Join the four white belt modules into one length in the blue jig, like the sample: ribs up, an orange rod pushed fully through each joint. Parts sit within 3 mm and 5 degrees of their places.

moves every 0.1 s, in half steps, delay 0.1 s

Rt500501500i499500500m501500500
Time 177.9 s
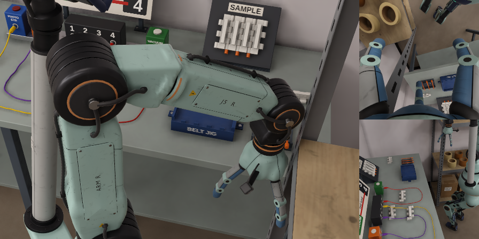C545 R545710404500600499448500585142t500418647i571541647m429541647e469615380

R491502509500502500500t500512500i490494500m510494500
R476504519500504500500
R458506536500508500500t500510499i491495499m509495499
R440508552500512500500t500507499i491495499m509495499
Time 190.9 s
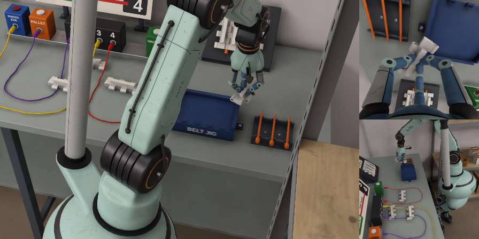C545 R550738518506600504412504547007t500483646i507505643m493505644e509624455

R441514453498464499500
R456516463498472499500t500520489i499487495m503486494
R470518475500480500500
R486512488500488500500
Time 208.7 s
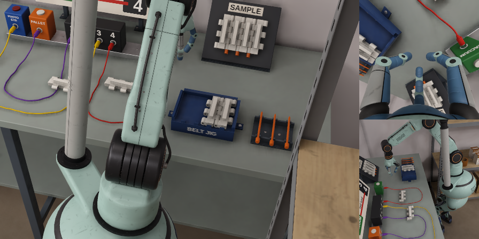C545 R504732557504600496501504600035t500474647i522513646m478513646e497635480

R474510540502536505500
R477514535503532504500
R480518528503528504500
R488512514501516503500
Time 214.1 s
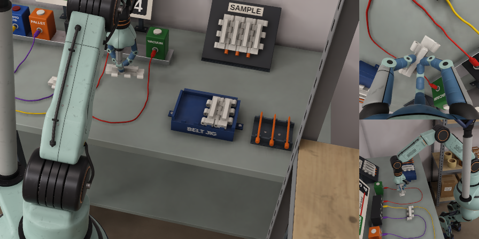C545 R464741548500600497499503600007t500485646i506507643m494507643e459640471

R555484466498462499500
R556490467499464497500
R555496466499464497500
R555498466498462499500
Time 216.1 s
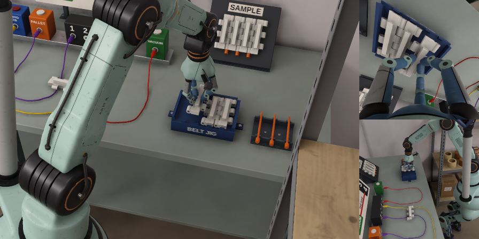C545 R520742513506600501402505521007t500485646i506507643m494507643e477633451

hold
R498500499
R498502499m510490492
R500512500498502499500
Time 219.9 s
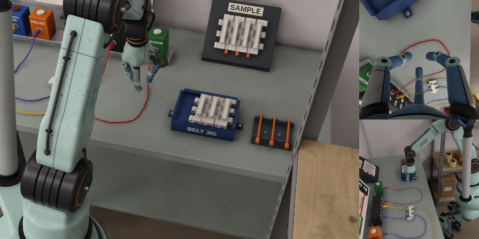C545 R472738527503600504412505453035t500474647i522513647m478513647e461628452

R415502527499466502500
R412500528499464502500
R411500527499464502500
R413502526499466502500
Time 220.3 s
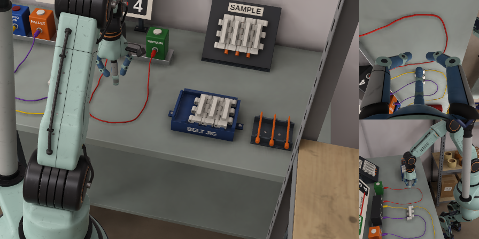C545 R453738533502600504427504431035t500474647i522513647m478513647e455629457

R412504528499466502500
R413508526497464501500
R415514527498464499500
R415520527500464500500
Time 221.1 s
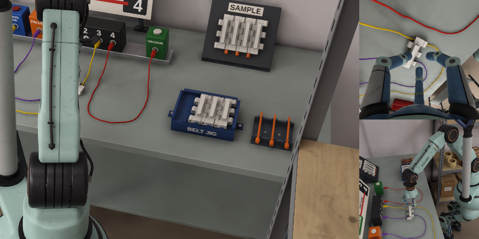C545 R420747543501600501469502405035t500474647i522513647m478513647e440638472

R484512505502492501500
hold
hold
hold
hold
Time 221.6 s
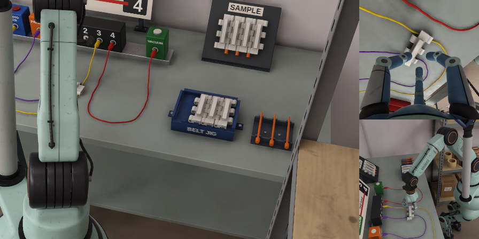C545 R417749544501600502472502404035t500474647i522513647m478513647e439639472

R503514504
R503530506
R504538509
R505536507
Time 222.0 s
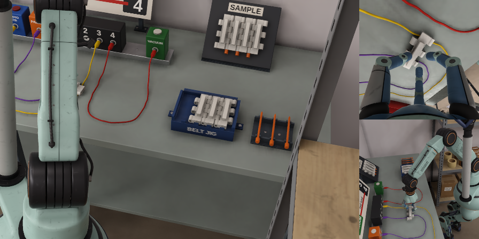C545 R418755545501600502472502404035t500474647i522513647m478513647e439642475

R503530504
R500524500
R500514500
hold
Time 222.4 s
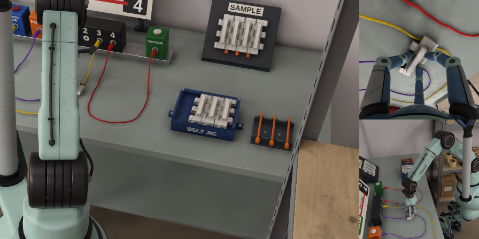C545 R418759545501600502472502404035t500474647i522513647m478513647e439644478

R500500500
hold
Rt500507500i495497500m505497500
Rt500513500i489494500m510494500
Rt500513500i489494500m510494500
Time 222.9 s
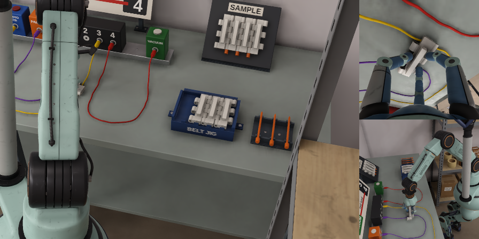C545 R418759545501600502472502404025t500481647i518510647m482511647e439644478

Rt500503500i495497500m509495500
Rt500507495i494494495m506495495
Rt500514491i487489490m512490490
Rt500519489i481487486m518487485
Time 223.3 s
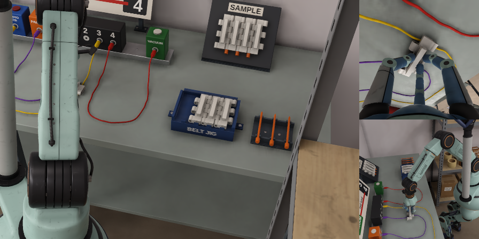C545 R418759545501600502472502404012t500484646i510508645m490508645e439644477

Ri485489489m515489489
R500496500i489490492m510490493
R500478500500502500500t500516492i489489491m511490492
R500456500500504500500
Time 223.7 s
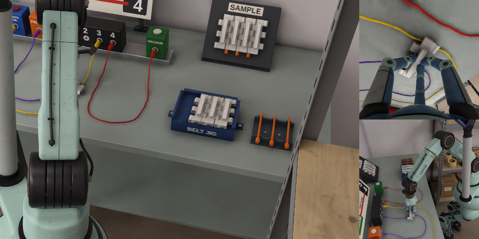C545 R418757545501600502472502404007t500485645i506508643m494508642e439644477

R505432498500516500500
R516420495500530500500
R543430487500536500500
R570450476500538500500
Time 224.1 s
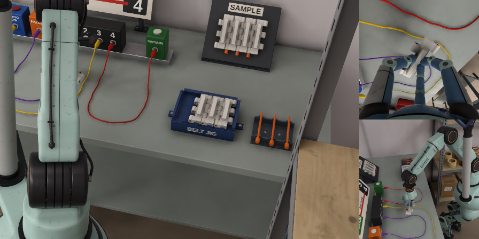C545 R423742544501600503454503411007t500485646i506508643m494508642e442637469

R584472470500538500500
R591486470500540500500
R593496471500538500500
R593498471500538500500
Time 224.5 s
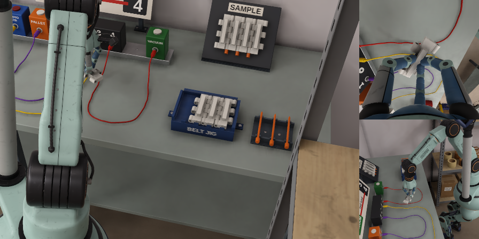C545 R442738537501600503431503428007t500485646i506508643m494508642e450631462

R592500468501538498500
R591500470501538498500
R592498468501538498500
R591500470501538498500
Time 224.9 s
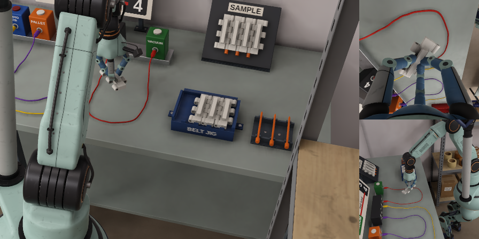C545 R462738531502600503413504450007t500485646i506508643m494508642e457629456

R591498470501538498500
R592500468498538499500
R591500470498538499500
R591500470501538498500
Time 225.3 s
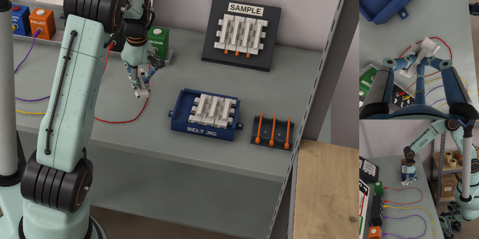C545 R481738524503600502403504477007t500485646i506508643m494508642e464628452

R592500468501538498500
R590502469499538497500
R589508470499538497500
R583514472499534497500
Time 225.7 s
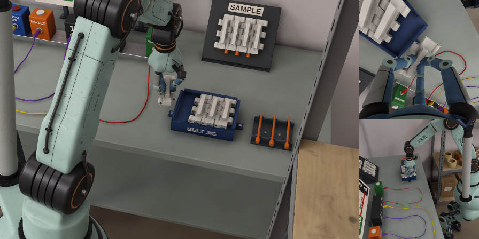C545 R501739517505600502400505506007t500485646i506508643m494508642e470629450

R563518480501526498500
R539520487501518498500
R519514494499510497500
R505504498
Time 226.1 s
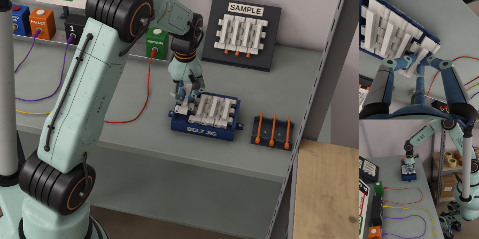C545 R511743514506600501402505520007t500485646i506508643m494508642e474631451

hold
hold
R500510500498502499500
R502520501
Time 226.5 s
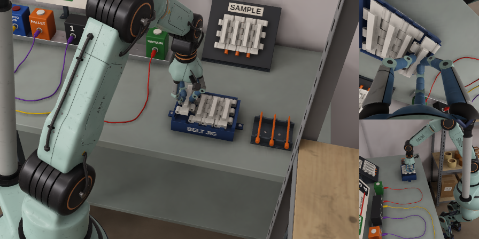C545 R511744514506600500402506521007t500485646i506508643m494508642e474631451

R502522501498502499500
R502520501
R500520500
R500518500
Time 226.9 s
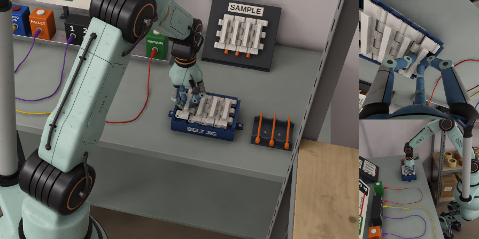C545 R512748514507600500403507522007t500485646i506508643m494508642e475633454

hold
hold
hold
Rt500512494i491492494m508492495
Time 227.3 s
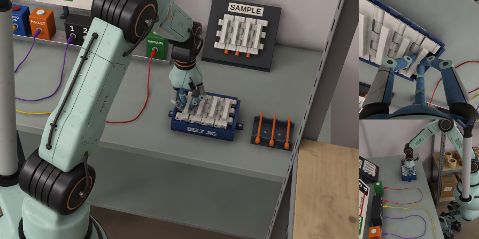C545 R512750514507600500403507522007t500485646i506508643m494508642e475634454

R500496500t500504498i497497498m503497498
R500494500t500499500i501500500m499501500
R500490500t500497500i503502500m497502500
R500476500t500497500i503502500m497502500
R505462498
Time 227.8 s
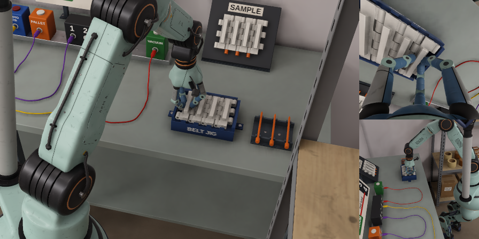C545 R512748514507600500403507522012t500482646i508509643m492509642e475633453

R537462490t500498500i504501501m496501501
R573472482499500502500t500498500i506501502m494501502
R594484478500500504500i507501502m493501503
R599494476500498504500i506501503m494501503
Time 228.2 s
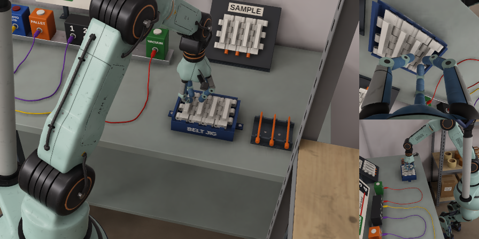C545 R522741512506600500403506522020t500479646i513510644m487510644e479633451

R602498475t500499501m496500502
R604504476499500502500m497500501
R602510475501500503500i501500500
R599518476501500503500i501500500
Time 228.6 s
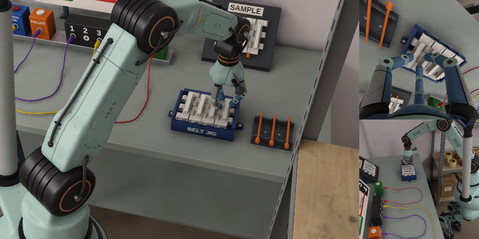C545 R544741507502600499402503521027t500478647i518511647m482511646e490640452

R591528479499500502500
R578536481499498502500
R558532486
R537522490
